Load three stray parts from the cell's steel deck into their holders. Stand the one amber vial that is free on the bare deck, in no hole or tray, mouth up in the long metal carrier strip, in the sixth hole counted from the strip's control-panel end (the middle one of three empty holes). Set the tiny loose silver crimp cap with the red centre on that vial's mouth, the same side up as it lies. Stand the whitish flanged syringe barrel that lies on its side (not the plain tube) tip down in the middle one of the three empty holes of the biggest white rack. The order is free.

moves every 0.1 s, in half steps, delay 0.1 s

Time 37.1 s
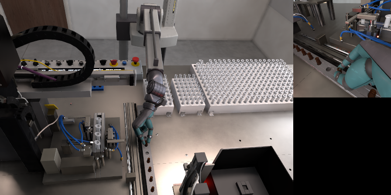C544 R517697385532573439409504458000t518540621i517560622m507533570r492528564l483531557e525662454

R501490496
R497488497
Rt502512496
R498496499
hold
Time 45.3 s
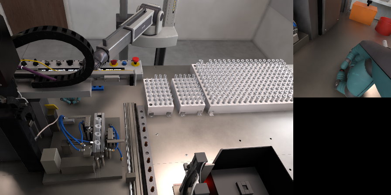C544 R423705440506591458401500485000t517535604i519556603m506536587r491531578l481532570e457662491

R509472495i501496498m500498496r500499496
R509476495t500501501i500499500m500501502r500501502l500501502
R506486496t500503502i500499501
Rt500503501
R501500498t500504500
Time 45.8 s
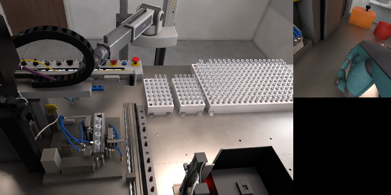C544 R424700439506591458401500485000t518540604i520553603m507536586r491531578l482532570e458657490

Rl500500501
Rt500499500i499503501
R497508501t500495500i499506501
R495516502t499491499i498509501
R495518502t500489500i499510501
R497518503t500492501i499507501
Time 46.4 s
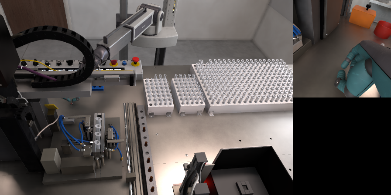C544 R424702440506591458401500485000t517537604i519559604m507536587r491532579l482532570e458658491

R497518501t500496500
R498520499
R500518500
R500516500
R500510500
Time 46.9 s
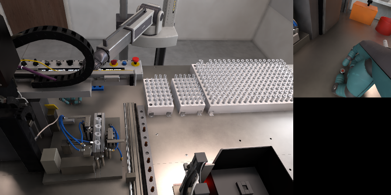C544 R423706440506591458401500485007t517529604i518566605m507536587r491532579l482532570e457663491

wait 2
Rt500501501i500499501
Rt500505500i500496500
hold
Ri500496500
Rt499502501i500496500
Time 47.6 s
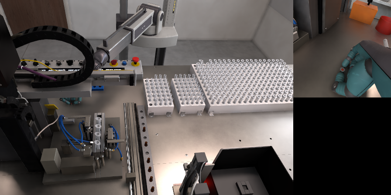C544 R423707440506590458401500485002t518532603i518562604m507536587r491532579l482532570e457663491

Rt499502501i500496500
Rt499502501i501496500
Rt499503501i501496499
Rt499500500i500499499r500500499
R499504497t499502499i500497498m500499497r500499496l501500497
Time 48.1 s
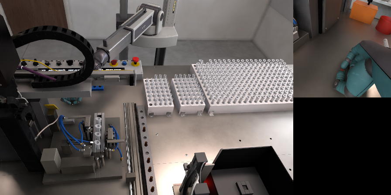C544 R423707440506590458401500485000t519535604i519557604m507536587r491532579l482532570e457663491

R501500498m500498496l502499496
R501492498t500504499i501496498m500498496r500499496
R501486496m500498496r500499496l502499496
R503484497i500498499m500498496r500499496l501499496
R503480497t500502499m500499496r500499496l501500497
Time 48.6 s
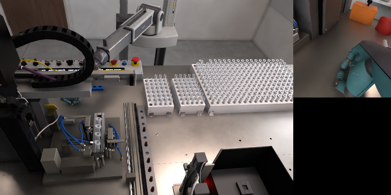C544 R423706440506591458401500485000t518536604i519556603m507534582r492530574l483531566e457662491

R503478497r500499496
R504476495r500500497l500501500
R504478495
R503488497
hold
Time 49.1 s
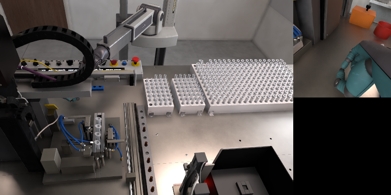C544 R424700439506591458401500485000t519537604i519557603m507533579r492530570l483531562e458657490

hold
R519498495500496500500
R540492492499494502500
R561486488497492503500
R576484483495490502500
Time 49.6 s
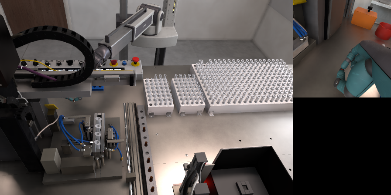C544 R428699438507590458401499483000t519537604i519557603m507533579r492530570l483531562e462656490

R588482479495488502500
R596480480495486502500
R601478480495484502500
R601478480495486502500
R600480477495486502500
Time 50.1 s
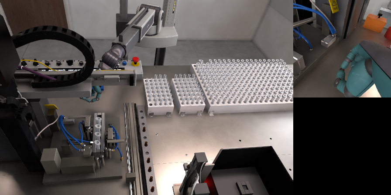C544 R452693433509589455404495472000t518537604i519557603m507533578r492530570l483531562e480653491

R598480477495484502500
R597482474495484502500
R597484472495484502500
R595486467495484502500
R594488458496482500500
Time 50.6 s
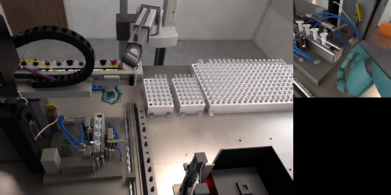C544 R479688427513587452409491459000t519537604i519557603m507533578r492530570l483531562e500651489

R589494450496482500500
R584498441496482499500
R577504432496480499500t499502498i500498500m500501500r500500499l501500502
R569508424496480499500t500503497i501497499m500500499l501500501
R564512420497480497500t500504497m500500498r500500498l501500500
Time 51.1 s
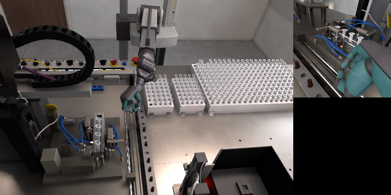C544 R503687412520585452417489445000t518537604i519557603m507533578r492530570l483531562e515651479

R559518422497482497500i501495498m500500497r500500496l501500499
R545520430499484497500m500500497l500500498
R533520438498488499500m500499497r500500496
R517518453498494499500r500500496
R507516466m500500498l501500500
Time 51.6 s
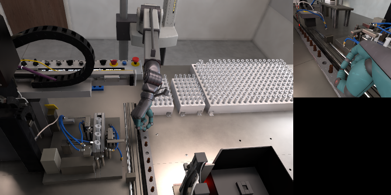C544 R518691392529584454426489433000t518538603i519557605m507533575r492530567l483531560e521655461

R501510481498498499500i500496497m500500499
Rt500502499i500497498m500500501r499500500l501500502
Rm500500503r499500502l501500503
Ri501496498m500501504
Rr500500501l501500503
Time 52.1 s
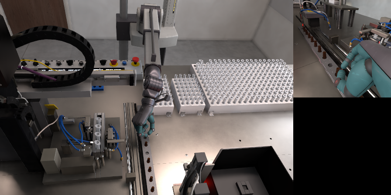C544 R519693388530584454427489432000t518538604i519557605m507533574r492530568l483531560e522657457

hold
R497498501
R496498500
hold
hold
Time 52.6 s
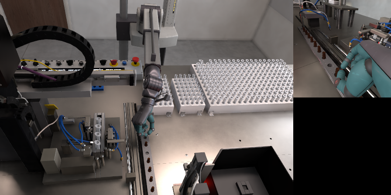C544 R518693388530584454427489432000t518537604i519557605m507534577r492530570l483530562e521657457

hold
R499504491
R497508481
R496512477
R496512479
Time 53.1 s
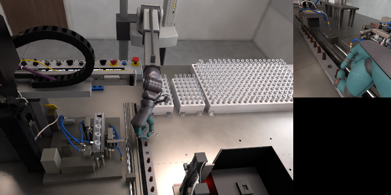C544 R518694385530584454427489432000t518537604i519557605m507534577r492530570l483530562e521658455

R495512485
R497512492
R499512497
R501510498
hold
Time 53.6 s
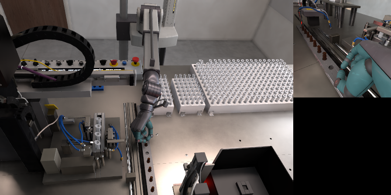C544 R517697383530584454427488432000t518537604i519557604m507534577r492530570l483530562e520661452

hold
Ri500498499m500500501r499500500l500501501
Rt500501500i500499500m500500501r499500500l500500501
Rt500499500i500501500m500500499r500500499l501500500
Rm500500499r501500499l501500500
Rt500499500
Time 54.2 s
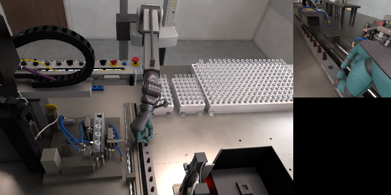C544 R517697383530584454427488432000t519537604i519557604m507534578r492530570l482530562e520661451

Rt500498500i500502501m500500501r500500501
Rt500495500i499505501l500500501
Rt499491502i498510502m500501505r499501503l500500502
Rt498489502i498509501m499502506l500501506
Rt499494500i499505500m499502506r499500504
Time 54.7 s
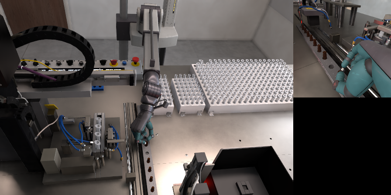C544 R517698383530584454427489432002t518531604i518563605m507534579r492530571l482530563e520661451

Rt500500499r500501504l500502505
Rm500501503r500501503l500501502
Rl500501502
Rt500501500i500499500l500501502
Rr500500501
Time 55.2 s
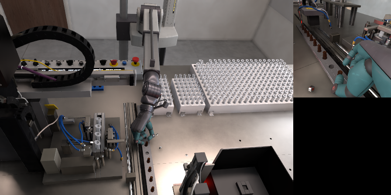C544 R517698383530584454427489432010t518527604i518568605m506536586r492532577l482532569e520661451

Rm500500501
hold
R499498502
R501484503501502498500
R505472504499504497500
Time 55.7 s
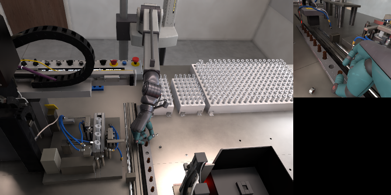C544 R517698383530584454427489432009t518528604i518567605m506536587r492532578l482533570e520661452

R519470507498512495500
R530474510495520491500
R542486508494524487500
R549494507493526484500
R548496509495526485500
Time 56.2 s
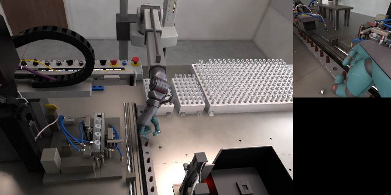C544 R524692384529580448418492443009t518528604i518567605m506536587r492532578l482533570e529656454

R546492510494522487500
R534490507496518490500
R520492504499512493500
R511496500500506496500
hold
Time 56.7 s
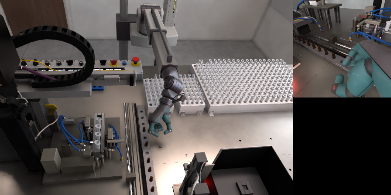C544 R534689386527575439409499459008t518528604i518567605m506536587r492532578l482533570e541655455

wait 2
Rt500499501i500501502
Rt500494506i498509509
Rt502482515i497522514
Rt499472516i498529511
Rt499471510i500523503
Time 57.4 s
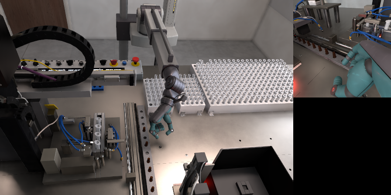C544 R534689386527574439408500460021t518521612i516578616m506536587r492532578l482533570e542655455

Ri501514498
Rt500490500
Rt499495500
Rt497498500
Rt498505500i500497501
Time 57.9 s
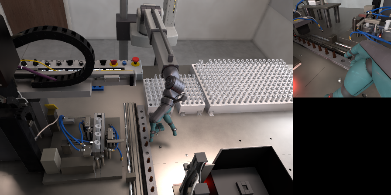C544 R534689386527574439408500460064t517490622i516603619m506536587r492532578l482533570e542655455

R498504499500498500500t499509500i500494502
R499508497t500511500i500491503
R500510496t500511500i500490503
R500512496t500511500i500490502
R497514497500498500500t499511500i499490502
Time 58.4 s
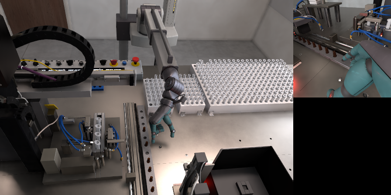C544 R535691385527574439409500459045t515504622i516592622m506536587r492532578l482533570e542657455

R498514495t499508500i499489501
R498516495502498501500t500506500i500489501
R498518495502498501500t500504500i500489500
R498520495t500504500i500491500
R497520497500498500500t500505500
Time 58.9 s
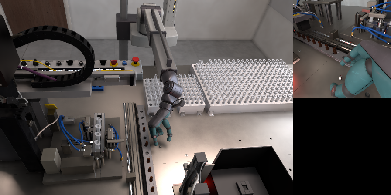C544 R534696384528575440409500458025t515515622i515575623m506536587r492532578l482533570e541660453

R496520499t500507500i500494500
R498518499t500508500i500495500
R499514497t500508500
R497512497t500504500
R496512499t500502499i500497500
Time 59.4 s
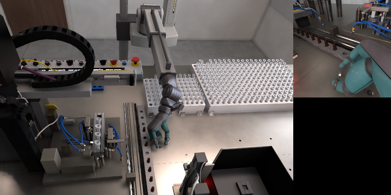C544 R534700384528575440410500457012t515525622i515568623m506536587r492532578l482533570e541665453

R496512500t500502500i500499500
R497510501t500502500
R498506499i500501500
R498506499i500501500
hold
hold
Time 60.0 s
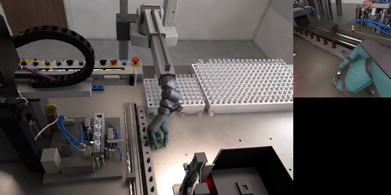C544 R533703384528575440410500457008t517528622i515567623m506536587r492532578l482533570e540667453

R499504497
Rt497501499
R499506497
R499508497
Rt496501500
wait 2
R499504497t497502500i500496499
R499502497t498504500i501495499
Ri500497500
Rt499504500i500502500
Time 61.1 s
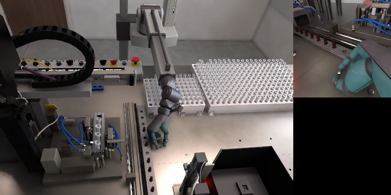C544 R534703384529575440410500457004t517530622i516563622m506536587r492532578l482533570e540667453

Rt499504500i500502500
Rt498504500i500498500
Rt498504500i500499500
Rt498504500
Rt498504500i500498500
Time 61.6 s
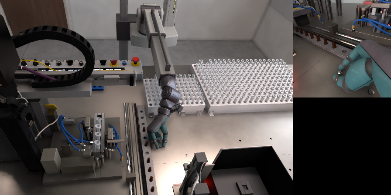C544 R534703384528575440410500457000t517535622i516563622m506536587r492532578l482533570e540667453

Rt498504500i501496499
Rt498504500i501495499
Rt498503500i500501500
Rt498504498i500499500m500500499r500499498l501500499
R499500497t498505497i500497499m500499496r500499496l501499497
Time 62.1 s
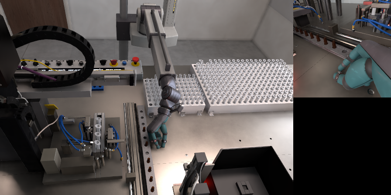C544 R534703384528575440410500457000t517537623i516560622m506536587r492532578l482533570e540667453

R500494500t498504498m500498496l501499496
R502490501t499503499m500498496r500499496l501499496
R502490501m500498496r500499496l501499497
R502492501i500499500r500499496
R502490501m500499496r500500496
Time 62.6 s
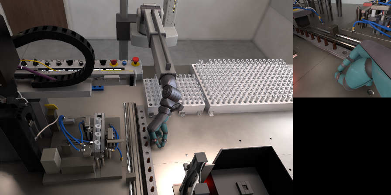C544 R534701384528575440410500457000t516540621i516558621m506534582r492530573l483531565e541665453

Rt499499501i498511502m500502505r499501506l499502506
Rt499502501i499507502
Rt499503501i499503501
Rt499504500i500496500r500501501
Ri500495499
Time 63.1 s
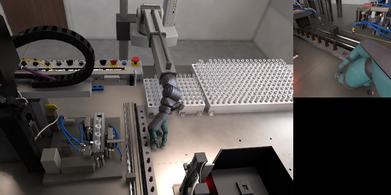C544 R534700384528575440410500457000t516540623i515564623m506536585r491531578l482533570e541664453

Ri501495499
R500498500502496501500
R502494501507492503500i499503501
R506488502510486506500i499504501
R508486507515482510500
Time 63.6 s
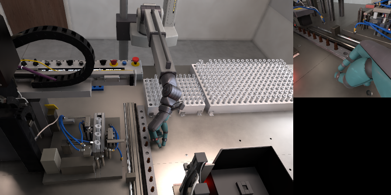C544 R535699384529578444412500453000t516541623i516561622m506536585r491532578l482533570e540663452

R509486514518478514500i500497500
R511488522520476514500i500496499
R513492531518476514500i501495499
R515500543517478511500
R516506547516482509500i500499500
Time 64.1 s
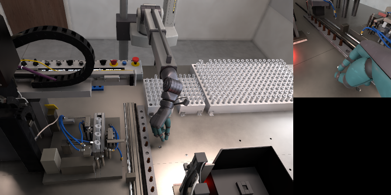C544 R538697391529589464423498436000t516541623i516558621m506536586r491532578l482533570e540656453

R513508544510488506500i500499500
R508506529505494504500i500498500
R501504513i500496499
Ri500496499
Rt500506497m500499500r500499499
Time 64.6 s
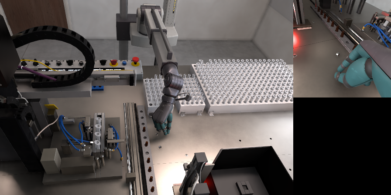C544 R541699399527592472428500430000t516541623i517555621m506537586r491532578l482533570e541655460

Rt500509497i501496499m500498497r500499496l501499497
Rt501504499i500501500r500499497l501499498
Rt520516495i498522503m500505511r500501503
Rt538528485i499554496m498539536r497517527l499503511
Rt541538472i504574478m497581533r492565541l488530533
Rt524541463i508560470m499602498r492599515l478568526
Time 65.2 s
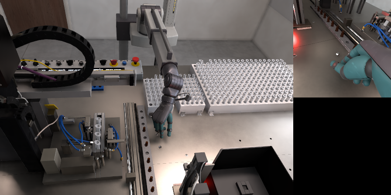C544 R540699399527592472428500430000t538555618i515579623m505546602r491534586l482532571e541655460

Rt503536466i509533476m501568482r494588486l480578501
Rt496521478i507511488m501529482r499548476l487554484
R500500500t493509491i504500500m501508493r501509493l497522485
Rt498497505i503493507m500488509r501493506
Rt494490513i502485514m500436521r502457522l502487510
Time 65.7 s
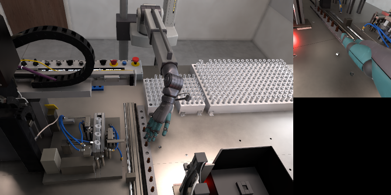C544 R541699399527592472428500430024t558602575i527638595m504645603r483637598l459616586e541655460

Rt487483517i502482515m501397493r506413506l510447517
Rt478483512i501480514m501407458r508405470l519421493
Rt481487506i501487508m501452457r506437452l519433467
Rt489492504i500492504r503476463l515468468
Rt497496501m500497491r501495485
